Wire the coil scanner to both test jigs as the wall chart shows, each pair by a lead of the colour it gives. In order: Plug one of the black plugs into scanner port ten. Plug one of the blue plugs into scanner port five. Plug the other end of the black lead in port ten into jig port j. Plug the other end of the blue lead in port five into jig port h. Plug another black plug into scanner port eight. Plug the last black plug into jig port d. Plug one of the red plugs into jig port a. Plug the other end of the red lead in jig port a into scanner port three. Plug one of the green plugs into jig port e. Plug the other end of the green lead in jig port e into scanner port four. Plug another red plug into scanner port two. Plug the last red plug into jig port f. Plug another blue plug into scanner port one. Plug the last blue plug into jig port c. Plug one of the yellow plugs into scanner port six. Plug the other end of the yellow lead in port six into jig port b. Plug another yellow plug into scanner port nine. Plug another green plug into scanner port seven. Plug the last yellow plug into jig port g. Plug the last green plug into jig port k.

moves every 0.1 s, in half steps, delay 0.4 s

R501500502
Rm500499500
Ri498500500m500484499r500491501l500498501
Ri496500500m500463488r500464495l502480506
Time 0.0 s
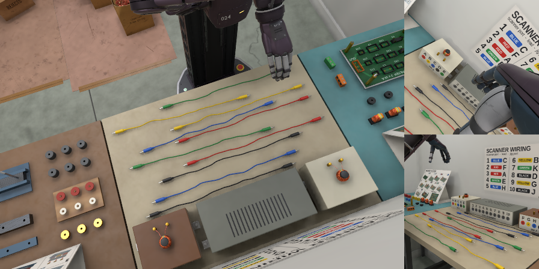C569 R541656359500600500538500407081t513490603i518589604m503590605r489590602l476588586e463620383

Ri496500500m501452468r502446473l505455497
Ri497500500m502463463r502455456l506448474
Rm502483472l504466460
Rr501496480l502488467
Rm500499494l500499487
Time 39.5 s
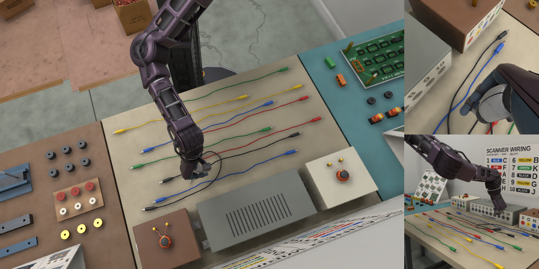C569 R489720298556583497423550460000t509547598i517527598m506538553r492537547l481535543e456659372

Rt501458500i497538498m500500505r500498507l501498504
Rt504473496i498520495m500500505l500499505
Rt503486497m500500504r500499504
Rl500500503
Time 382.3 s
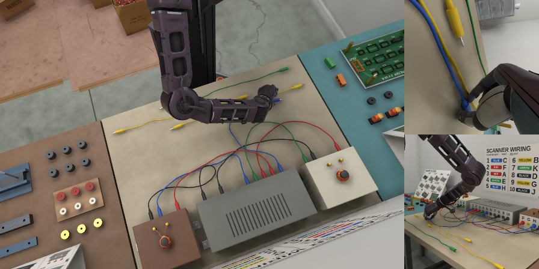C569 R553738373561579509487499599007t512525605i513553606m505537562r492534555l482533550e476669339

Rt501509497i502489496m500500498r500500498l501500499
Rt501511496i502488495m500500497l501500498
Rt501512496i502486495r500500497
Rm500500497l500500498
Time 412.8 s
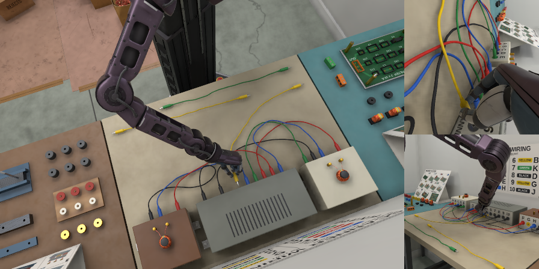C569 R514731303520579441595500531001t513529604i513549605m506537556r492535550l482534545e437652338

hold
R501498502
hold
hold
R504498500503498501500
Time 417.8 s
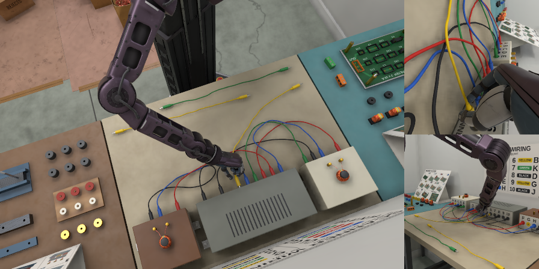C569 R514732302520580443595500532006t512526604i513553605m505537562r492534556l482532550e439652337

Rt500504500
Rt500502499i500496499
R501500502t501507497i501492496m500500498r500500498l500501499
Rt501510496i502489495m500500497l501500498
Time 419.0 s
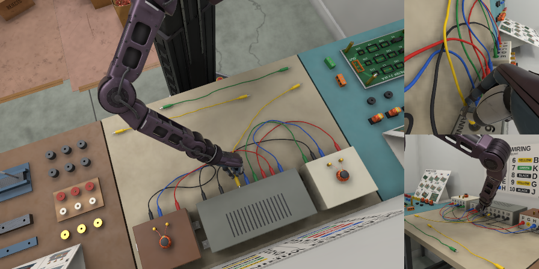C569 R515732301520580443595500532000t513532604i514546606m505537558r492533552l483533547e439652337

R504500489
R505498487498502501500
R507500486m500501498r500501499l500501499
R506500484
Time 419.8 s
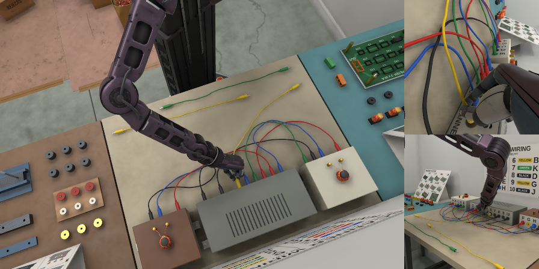C569 R516731299520579443595500532000t514532604i514546606m505538553r492534549l482534543e441651335

hold
R504500489
R503500492r499501499
R502500495
R501500497
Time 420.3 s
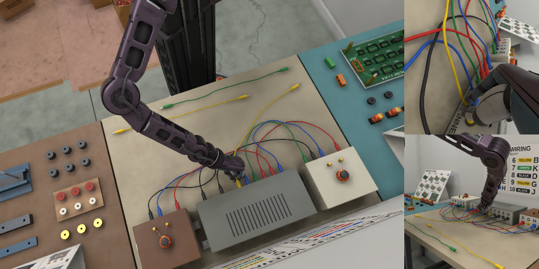C569 R516731298520580443595500532000t515531604i514545606m505538553r492535547l482535543e442650334

hold
R500500500
hold
hold
hold
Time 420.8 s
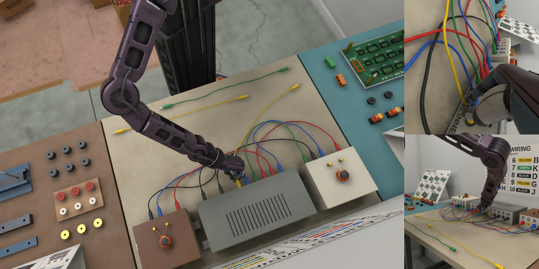C569 R516731298519579442595500532000t514531604i514545606m505538553r491536547l482536543e441650334

R502500499
R501500502
R500500504
hold
R498500505
R499500507
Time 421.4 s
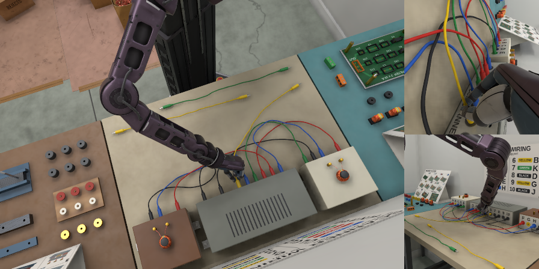C569 R516731299519579442595500532000t514531604i514546606m505538553r491536547l482536543e441651335

hold
hold
hold
hold
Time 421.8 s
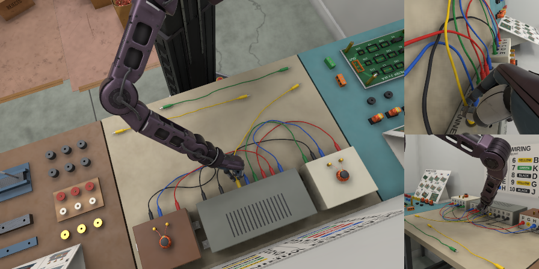C569 R515731299519579442595500532000t512532604i514546606m505538553r491536547l482536543e440651335

Rt502509497i502490496m500500501r500500501
Rt501503499i501497498m500498503r500499503l501499503
Rt500496500i499505499m500499505r500498507l501497504
Rt501494500i499508500m500499505r500499505l501498506
Rt501494500i499508500
Ri499505500m500500502r500500502l500500503
Rm500500502
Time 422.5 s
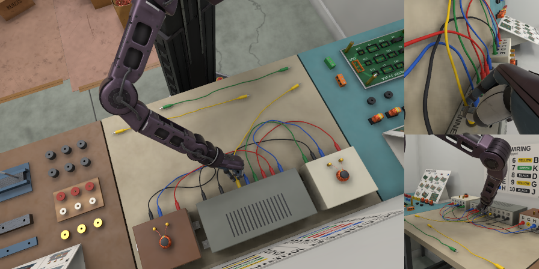C569 R515731299519579442595500532000t512531604i514546605m505537554r491535549l482535544e440651335

Rr500500502
Rm500500502
Rm500500502r500500501
Ri500499500
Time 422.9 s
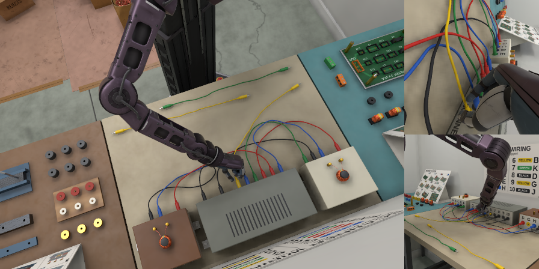C569 R515731300519579442595500532008t513525604i513554605m505537559r491534554l482533550e440651336

Rm500500502
hold
R501498502
R500488504
R499478512
R496466524
R496460537500498500500
R496456553499492498500
R499458563499486498500
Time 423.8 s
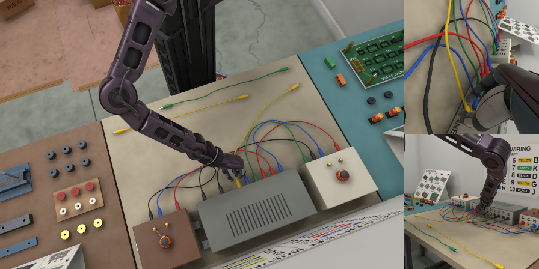C569 R515730300519579442595500532008t513525604i513553605m506537563r491534555l482533550e440651335

R502472556501476497500
R506486541500470496500
R507494530499466494500
R507496528500466496500
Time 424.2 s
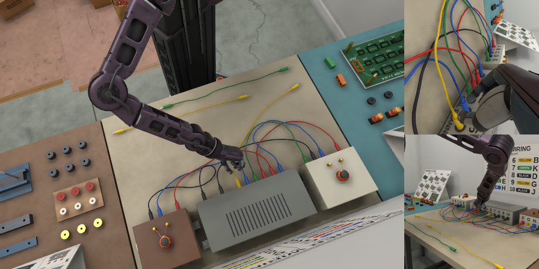C569 R514723306520579442594500533008t513525604i513553605m506537563r491534555l482533550e434646337

R507494530500466496500
R507494530500466496500
R506496531500466496500
R508498531500466496500
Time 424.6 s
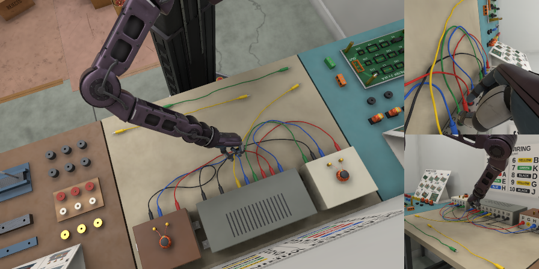C569 R515719315533578447587498549008t513525604i513553605m506537563r491534555l482533550e432641336

R517500536501466497500
R529502544499466498500
R543506548498466501500
R552510555498466501500
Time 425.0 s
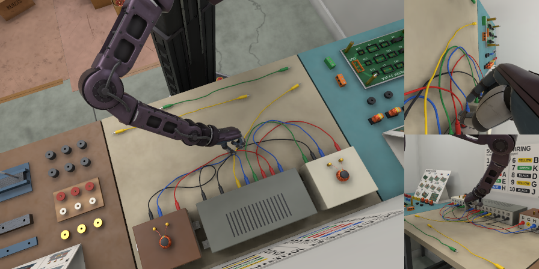C569 R517718321546577456573495568008t513525604i513553605m506537563r491534555l482533550e435637332

R558510557499464503500
R557510559499466503500
R557510559499466503500
R557510559499466503500
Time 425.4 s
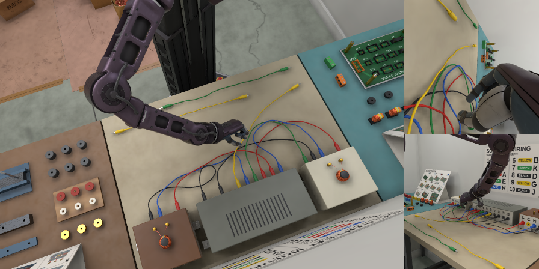C569 R521719329556576467556495583008t513525604i513553605m506537563r491534555l482533550e440638329

R559508559499464503500
R559508559498466501500
R556508558498466501500
R554508558499466503500
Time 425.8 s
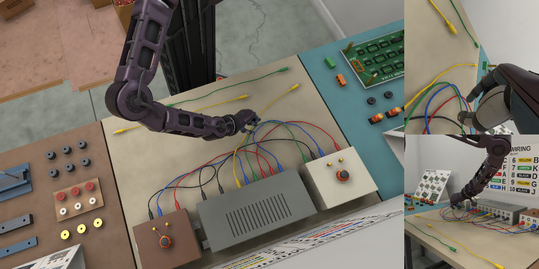C569 R532721340561576480536496593008t513525604i513553605m506537563r491534555l482533550e453640325

R556508558499466503500
R556510558499466503500
R557510559498466501500
R557510559498466501500
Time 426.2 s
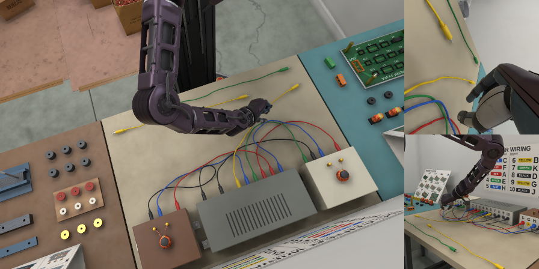C569 R543723351564577494513497599008t513525604i513553605m506537563r491534555l482533550e468642322

R559508560498466501500
R559508559497466504500
R559508559497466504500
R556510558498466501500
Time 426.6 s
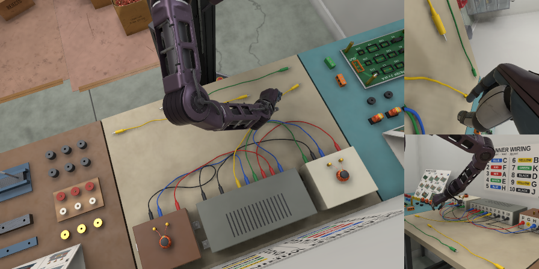C569 R553725362563578508490498600008t513525604i513553605m506537563r491534555l482533550e485644323

R549516552498470501500
R539524546498474501500
R525534535498482501500
R514540524500488500500
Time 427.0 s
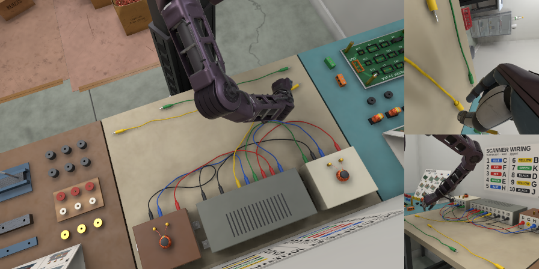C569 R564727374558579521468499595008t513525604i513553605m506537563r491534555l482533550e503646329

R505536515500494500500
R502526510500496500500
R503514505
hold
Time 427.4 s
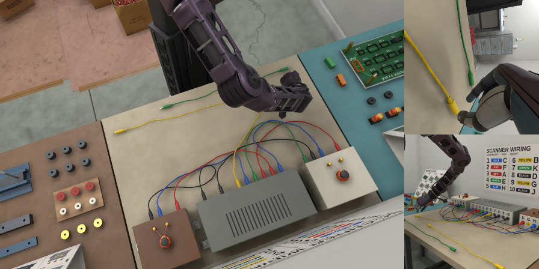C569 R572731383553579530451499587008t513525604i513553605m506537563r491534555l482533550e515651339

hold
hold
hold
R499504503
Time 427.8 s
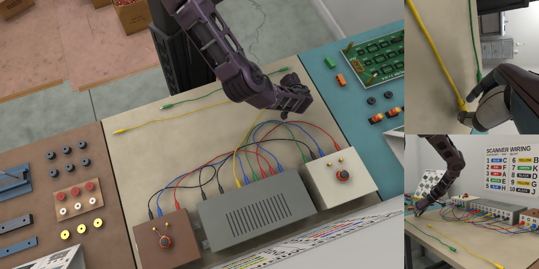C569 R573737385552579533448499585008t513525604i513553605m506537563r491534555l482533550e518656344

R499506503
hold
R501502502
hold
R501502502
hold
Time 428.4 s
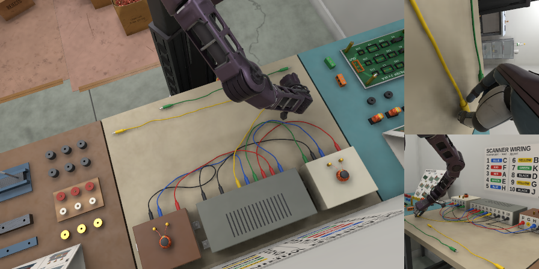C569 R573738385552579532448499586008t513525604i513553605m506537563r491534555l482533550e518657344

hold
Rt500504500i500497500
hold
Ri500496500
Rt501504500i501496500
Rt500504500i500495500
Rt500499500i501494500
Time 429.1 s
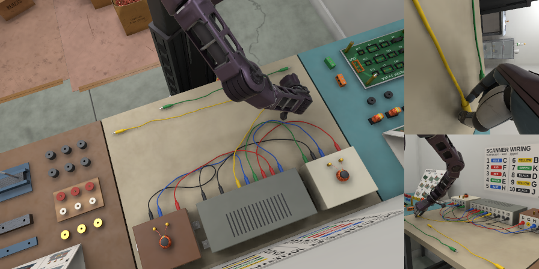C569 R573738384552579532448499586006t512526604i513553605m506537563r491534555l482533550e518657345

Rt501502499i501496498m500500499
Rt501507498i501492497m500500497r500500498l500500498
Rt501510497i501491496
Rm500500497r500500498
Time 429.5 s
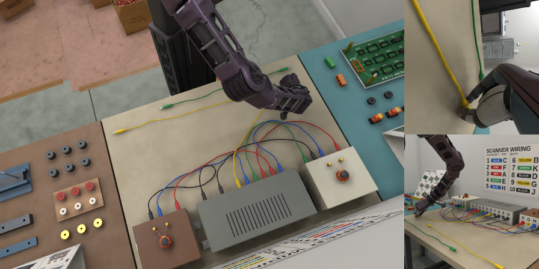C569 R573738385552579533448499586002t512529605i513551606m506537563r491534555l482533550e518657345

Rm500500497r500500498l501500498
Rr500500498
R501496502m500500497r500500498l501500498
R501490502
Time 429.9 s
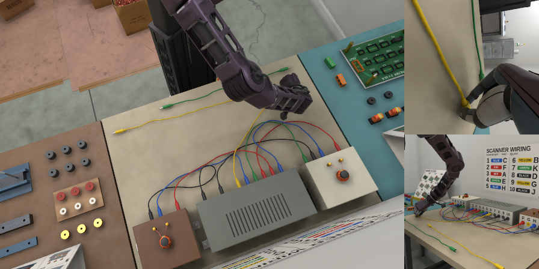C569 R573738385552579533448499586001t512530604i513550605m506537560r491534554l482533548e518657345

R500480500500504500500t501507498i501493498m500500497r500500498l500500498
R500472496500510500500t501504499i501496499r500500498
R501466493500516500500m500500499r500501498l500501499
R504464489500524500500m500500501r500501500l500501500
R506464484500530500500t500504499
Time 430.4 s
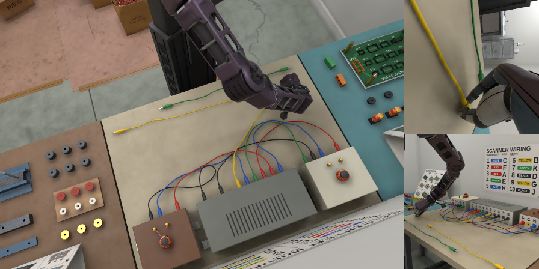C569 R573737385552579532448499586001t512530604i513549605m506537557r491534551l483533546e518656344

R507466481500532500500
R506474480500532500500
R507484477500532500500
R507494472500532500500
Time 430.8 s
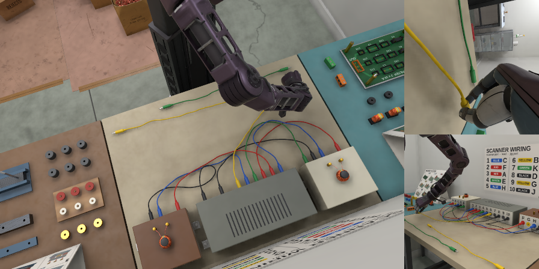C569 R573731383555579527457499590001t513529604i514550605m506537555r492535550l482534545e515652339

R510496469500532500500
R510498469499532498500
R511498471499532498500
R511500471500532500500
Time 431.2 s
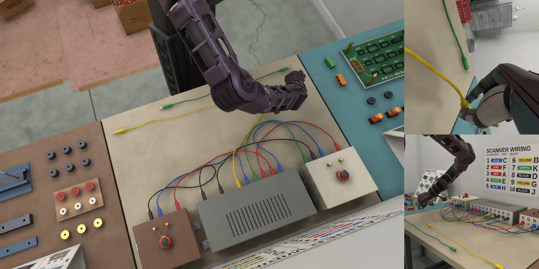C569 R575726378559579514478499597002t513529604i514550605m506537556r492535550l482534545e510647333

R510500469500534500500
R508500470498532501500
R508498470498532501500
R510498469500532500500
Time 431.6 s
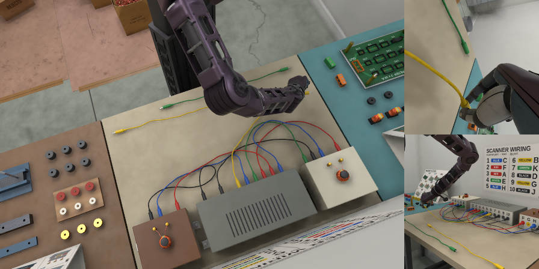C569 R577726372561579501499499600002t513529604i514550605m506537556r492535550l482534545e506647331

R512498470500534500500
R511498471499532498500
R511496471497532499500
R510498469498532501500
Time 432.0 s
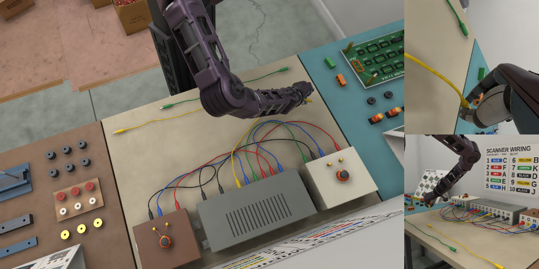C569 R579726365560579488521500598002t513529604i514550605m506537556r492535550l482534545e504646329

R511498468500534500500
R512498470500532500500
R512498470500532500500
R512496470498532501500t502504499i500496499m500500501r500500501l500500501
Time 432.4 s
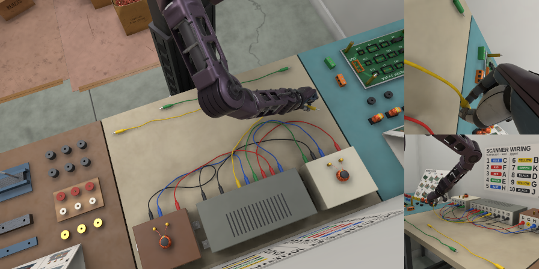C569 R581726359556579475541500591001t512529604i514550605m506537556r492535550l482534545e503646329

R511498468498534501500
R511496468499532498500
R511498466499532498500
R511498466500532500500
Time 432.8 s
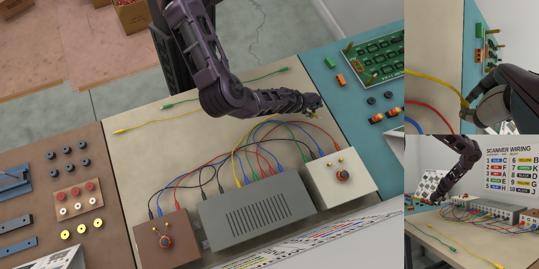C569 R583725352549579464560500580001t512529604i514550605m506537556r492535550l482534545e504645329

R511500468498532501500
R516504468498532501500
R518512467500534500500
R520518466500532500500t500504499
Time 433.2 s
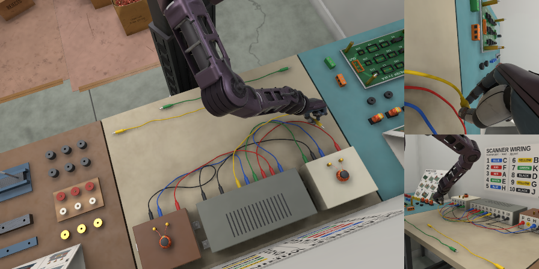C569 R585725345540579454576499565002t514529604i513550605m506537557r492535551l482534546e505645329

R519520469500528500500e526516523
R517516470498522501500t500505498i501495498
R514512473498514501500t500506498i501494498r500500499l500500499
R511508477t500507498m500500499r500500498
